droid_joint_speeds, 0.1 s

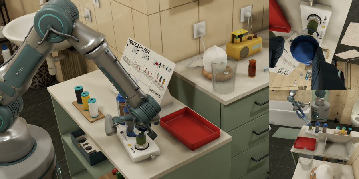R joints 18 36 113 49 62 -149, 495 24 1001, -4 71 -70, -100 -8 -2, 56. Torso joints 245. Base. Camera 394 -1164 1838, 7 86 -50, 99 -14 -10

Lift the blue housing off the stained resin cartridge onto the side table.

[0.00, 0.02, -0.03, -0.02, 0.03, 0.03, 0.83, 0.000, 0.000, 0.000, 0.00]
